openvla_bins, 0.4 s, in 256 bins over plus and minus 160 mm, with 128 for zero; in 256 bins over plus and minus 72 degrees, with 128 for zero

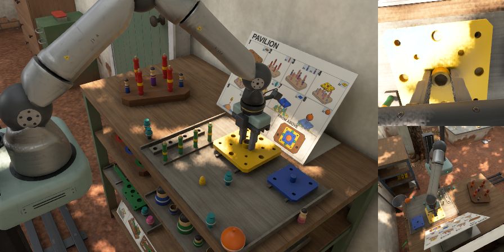R 177 51 982, -1 81 59, 57 49 -66, 30. Base. Camera 1533, 0 -81 -59

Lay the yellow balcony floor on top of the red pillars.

125 90 102 128 128 128 46 128 128 128
